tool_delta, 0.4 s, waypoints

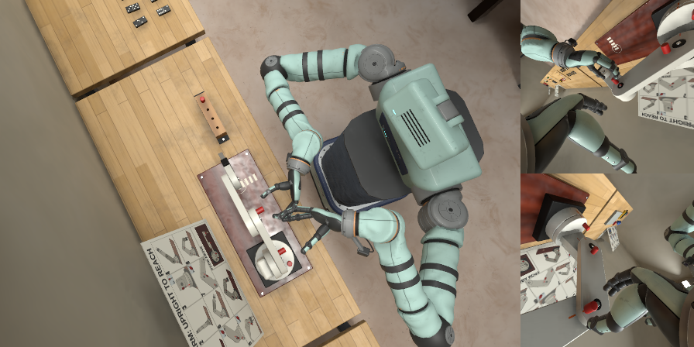R 31 1009 59, -87 0 -50, 50 0 -87, 49, tips 13 8 105, 18 70 105, 3 70 105. L 83 880 -14, -88 0 -47, 40 -53 -74, 81, tips 13 11 103, 18 -89 104, 3 -90 105. Base. Camera 2055, 0 99 14, 100 0 0

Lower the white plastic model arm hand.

R500500498500500500499t500500500i500500500m500500500 L500500500500500500500t499500500i500501500m500500500 B500501500
